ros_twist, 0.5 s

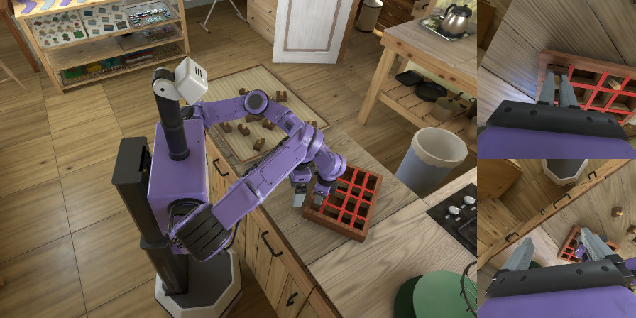R 392 -161 336, 0 0 -100, 0 100 0, 94. L 548 -61 105, 0 0 -100, 55 84 0, 14. Base. Camera 180 -664 1067, 6 66 -75, 100 -10 0

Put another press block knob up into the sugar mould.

right_twist: {linear: {x: 0.000, y: 0.000, z: 0.000}, angular: {x: 0.00, y: 0.00, z: 0.00}}
right_gripper: {position: 0.094}
left_twist: {linear: {x: 0.001, y: 0.000, z: -0.004}, angular: {x: 0.00, y: 0.00, z: 0.00}}
left_gripper: {position: 0.009}
cmd_vel: {linear: {x: 0.000, y: 0.000}, angular: {z: 0.000}}
